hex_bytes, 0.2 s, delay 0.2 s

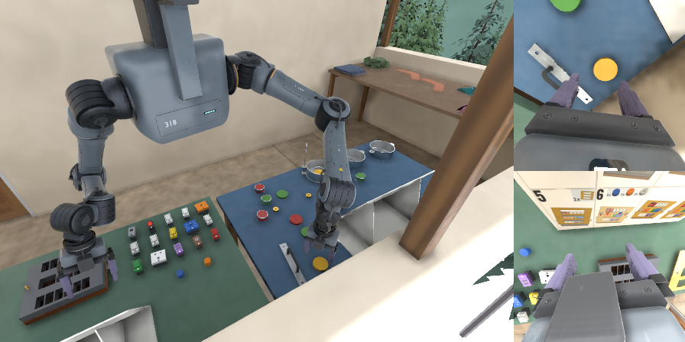R -467 653 371, -4 97 -24, -80 -18 -57, 94. L 195 764 529, -1 100 0, 88 1 -48, 72. Base. Camera 835, -2 60 80, 100 3 0

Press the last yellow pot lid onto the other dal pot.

8008008008008008000007FD80B8048008008003B3800800800
